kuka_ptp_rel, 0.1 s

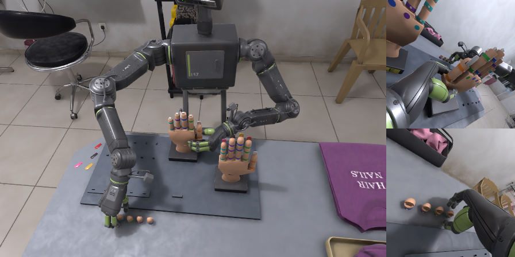R joints 93 35 -108 64 -119 54 -113, 691 -302 24, 7 -4 -100, 93 -37 8, 40, tips 14 20 124, 24 73 125, 7 76 125, -10 42 60, -22 40 54. L joints 27 34 -49 123 37 -26 93, 410 -58 103, -9 -99 -15, -100 9 -1, 22, tips 15 -29 124, 24 -66 126, 7 -66 125, -11 -43 56, -22 -41 51. Torso joints 331. Base. Camera 1028 -11 871, -66 -4 -75, -2 100 -4

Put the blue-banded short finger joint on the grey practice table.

R: PTP_REL {A1 1.48, A2 0.39, A3 0.41, A4 0.78, A5 0.89, A6 1.42, A7 -0.86}
R: GRIP(41.1)
R: SET_ring({ring_x 0.0, ring_y 0.0, ring_z 1.0})
L: GRIP(6.9)
